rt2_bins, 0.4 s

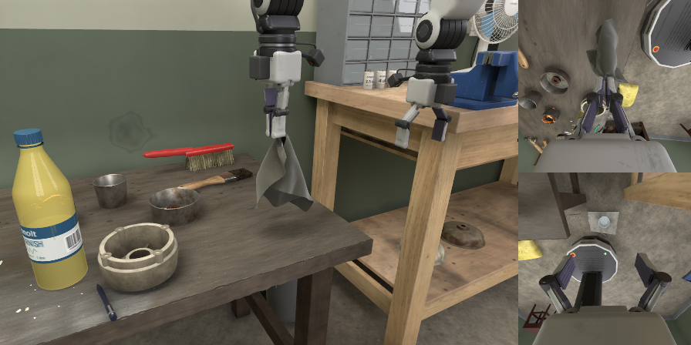R 530 -161 177, 0 0 -100, 0 -100 0, 96. L 592 150 229, 0 0 -100, -99 -15 0, 3. Camera 58 449 386, 83 -41 -37, -44 -90 0

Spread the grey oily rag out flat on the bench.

0 128 128 128 128 128 128 0 128 128 128 128 128 128 240
